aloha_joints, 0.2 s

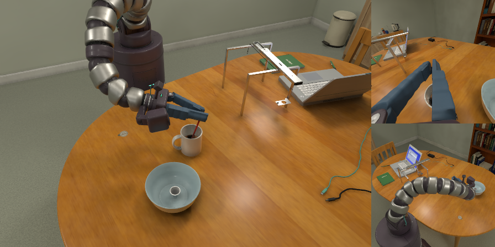R joints -6 19 29 17 46 25 48, 692 59 179, 44 86 -25, 89 -45 0, 4. Torso joints 111. Camera 1309 -277 786, -68 29 -68, 40 92 0
[-0.107, 0.340, 0.513, 0.296, 0.803, 0.438, 0.844, 0.04, 0.111]

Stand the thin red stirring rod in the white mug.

[-0.096, 0.369, 0.498, 0.297, 0.870, 0.443, 0.764, 0.00, 0.111]
